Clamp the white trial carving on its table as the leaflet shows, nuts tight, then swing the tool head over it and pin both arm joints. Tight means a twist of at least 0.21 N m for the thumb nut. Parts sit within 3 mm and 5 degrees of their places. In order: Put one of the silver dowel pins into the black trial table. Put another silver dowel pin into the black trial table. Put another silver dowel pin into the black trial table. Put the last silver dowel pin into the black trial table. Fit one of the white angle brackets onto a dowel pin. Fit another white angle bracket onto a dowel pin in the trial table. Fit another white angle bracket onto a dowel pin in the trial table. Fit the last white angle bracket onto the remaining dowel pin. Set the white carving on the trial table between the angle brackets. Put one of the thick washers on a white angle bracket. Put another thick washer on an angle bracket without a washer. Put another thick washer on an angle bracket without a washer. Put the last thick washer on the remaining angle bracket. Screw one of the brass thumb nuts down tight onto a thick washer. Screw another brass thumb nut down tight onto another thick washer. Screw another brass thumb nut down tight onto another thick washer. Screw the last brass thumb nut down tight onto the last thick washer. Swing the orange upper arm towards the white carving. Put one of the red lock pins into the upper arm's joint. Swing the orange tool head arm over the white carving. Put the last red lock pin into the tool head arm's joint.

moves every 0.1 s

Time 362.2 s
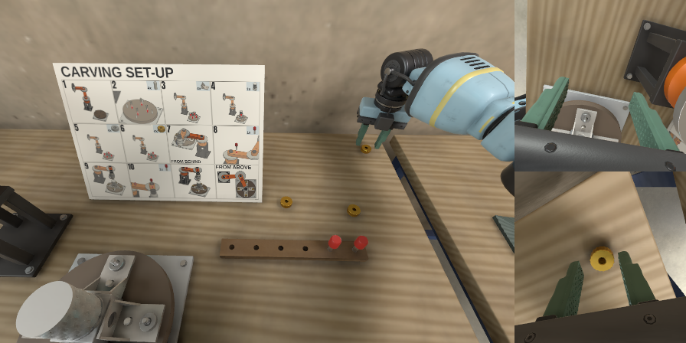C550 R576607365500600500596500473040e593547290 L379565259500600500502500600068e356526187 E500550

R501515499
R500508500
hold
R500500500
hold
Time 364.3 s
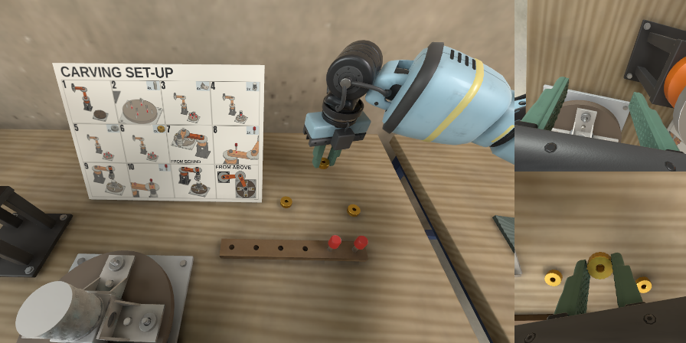C550 R533591333500600501598500520026e598544288 L379565259500600500502500600068e356526187 E500550

R457486469499486500500
R458486469500486500500e480490509
R458486469500487500500e478490509
R458486469500487500500
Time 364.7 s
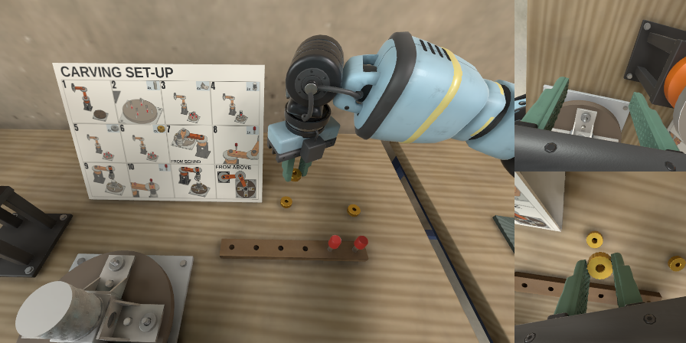C550 R515585319500600501592499540026e588540292 L379564259500600500502500600068e356526187 E500550

R458487470499487500500
R464488473499489501500
R472491479500491501500
R484495488500495500500
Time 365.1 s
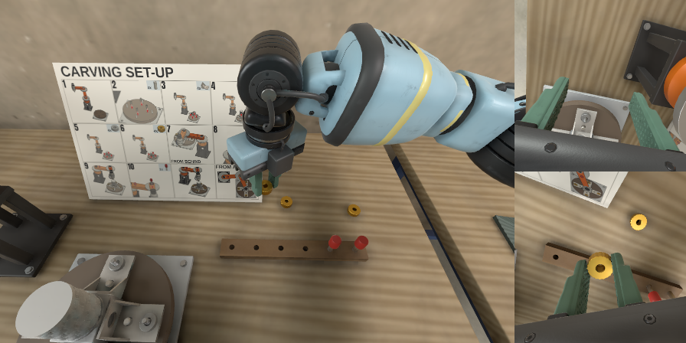C550 R500581308500600501584500554026e577538295 L379564259500600500502500600068e356526187 E500550

hold
hold
hold
hold
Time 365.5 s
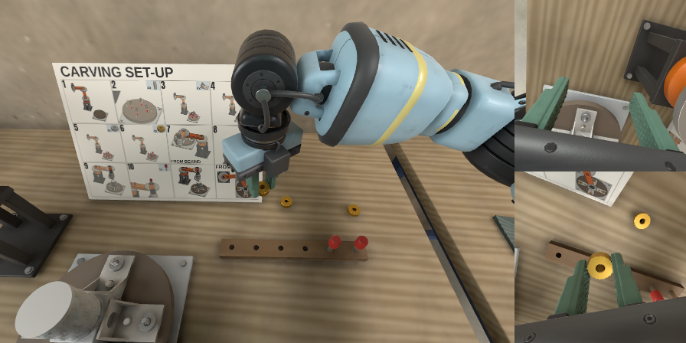C550 R500581308500600500584500554026e575538295 L379564259500600500502500600068e356526187 E500550

B499503500
B496507500
B493512500
B491517500
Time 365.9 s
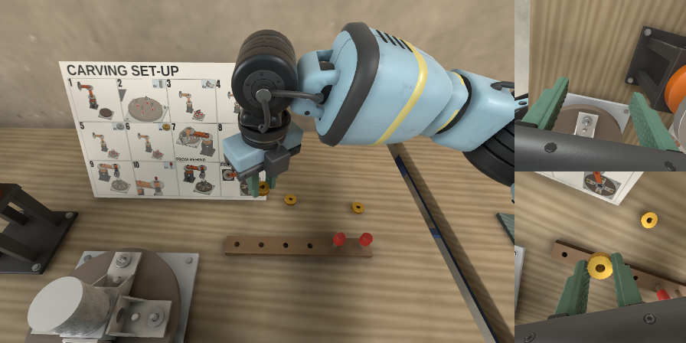C550 R500581308500600500584500554026e576538296 L379564259499600500502500600068e357526188 E500550

B489522499
B486525499
B484528500
B483531500
